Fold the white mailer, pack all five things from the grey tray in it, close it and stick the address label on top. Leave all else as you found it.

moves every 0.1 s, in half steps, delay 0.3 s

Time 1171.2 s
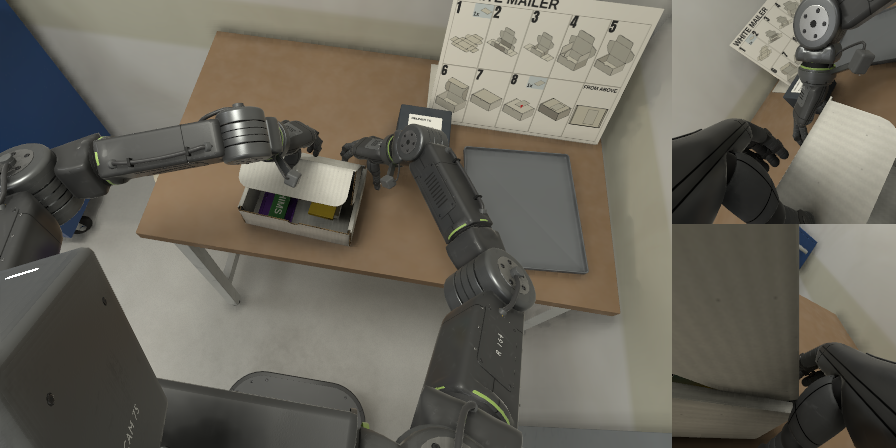C565 R515697371489599495425495566080t513489603i517582606m503590605r489590603l477587586e554642289 L486662355500600501440501420055t513494604i518427605m503426605r490426602l477425592e398625320

Lt499500500
L497500495501500498500t500501500
R498500493i500503499 L492506482505500494500
R498500487i501504499 L485514469511500491500
R497498485501498498500i501504499 L482522463517500486500
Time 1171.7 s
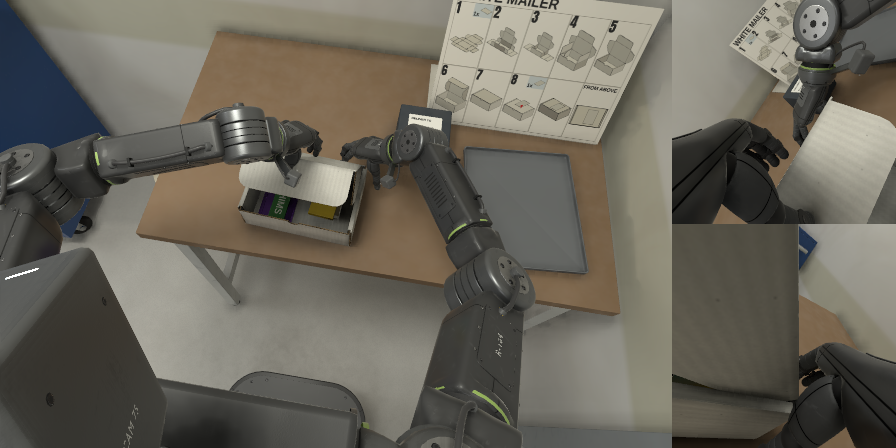C565 R515697372489599495425495566080t513489603i517586605m503590605r489590603l477587586e553642289 L486662355500600501440501420055t512494605i518427605m503426605r490426602l477425592e397625320

Ri501503499 L480526465523500483500
L484526473525500480500
R498498496i501501500 L487526478528500477500
L490524484531500476500
Ri501499500 L490524487531500476500
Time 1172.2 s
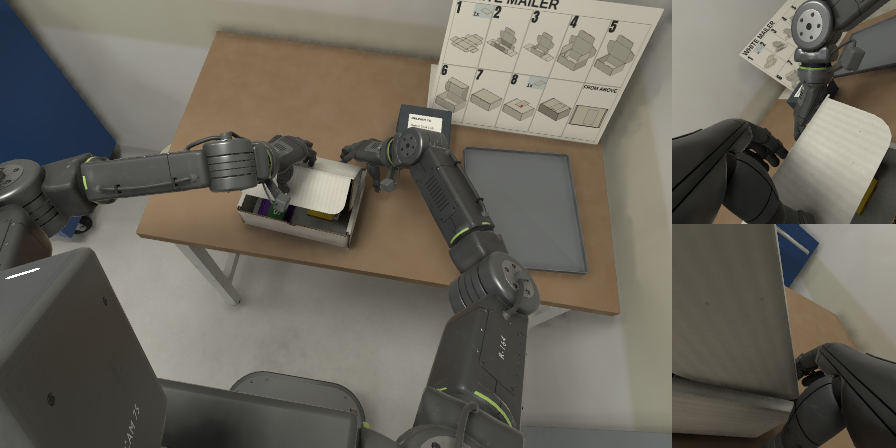C565 R515697370490599495425495565080t513489603i518591604m503590605r489590603l477587586e555642287 L483666349510599513441516421056t513495605i518426605m503426605r490426602l477425592e390631315

L495524490530500478500
L495526493527500478500
L495530496527500478500t500499500
Ri500500501 L494532498525500480500
L494530498523500483500
